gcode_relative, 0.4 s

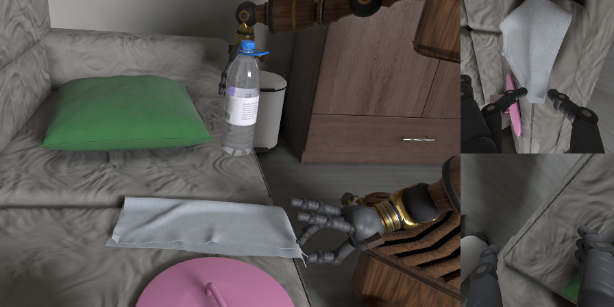R 671 17 100, 0 0 -100, 0 100 0, 126, tips 0 -75 145, 23 74 147, 0 74 147, -23 74 147. L 153 466 0, 63 62 -47, -34 -33 -88, 33, tips 0 26 145, 23 -101 130, 0 -24 146, -23 -102 129. Camera -64 1067 514, 52 -72 -46, -78 -61 9

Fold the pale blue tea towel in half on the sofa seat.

T2 G91 G1 X2.0 Y5.5 Z-1.3 A0.0 B0.0 C0.0 S33.5
